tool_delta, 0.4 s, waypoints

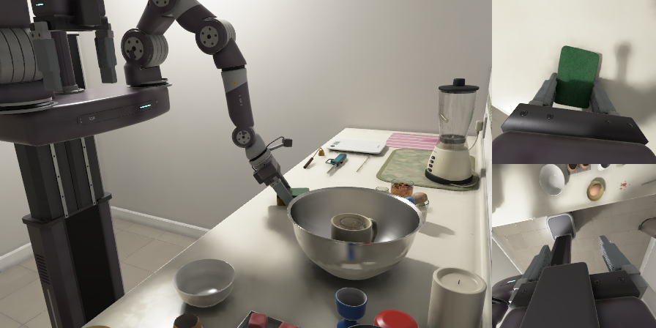R -263 45 619, 0 100 0, -50 0 -87, 94. L 103 437 1036, 54 84 -4, -7 0 -100, 59. Camera 457, -1 31 95, 100 5 0

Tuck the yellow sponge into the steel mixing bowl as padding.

R500500500500500500500 L516500475500501501499
